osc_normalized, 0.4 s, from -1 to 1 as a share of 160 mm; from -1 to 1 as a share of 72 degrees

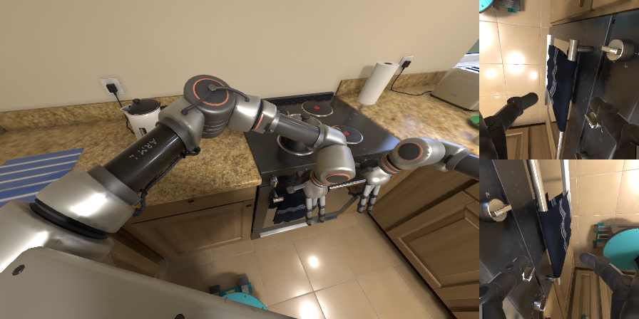R 575 -324 908, 14 29 -95, -90 -35 -25, 64, tips 0 -48 145, 23 103 129, 0 33 147, -23 103 129. L 495 -144 909, 25 7 -97, 87 42 25, 65, tips 0 48 145, 23 -103 129, 0 -34 147, -23 -103 129. Base. Head 12 46. Camera 129 17 1427, 68 14 -72, 21 -98 0

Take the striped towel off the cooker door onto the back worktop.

[0.157, 0.078, -0.303, 0.000, 0.000, 0.000, 0.27, 0.000, 0.076, 0.000, 0.000, 0.000, 0.000, 0.000, 0.001, 0.000, 0.000, 0.000, 0.000, 0.156, 0.075, -0.305, 0.000, 0.000, 0.000, 0.26, 0.000, -0.071, 0.000, 0.000, 0.000, 0.000, 0.000, 0.001, -0.001, 0.000, 0.000, 0.000, 0.000, 0.000, 0.000, 0.000, 0.000]
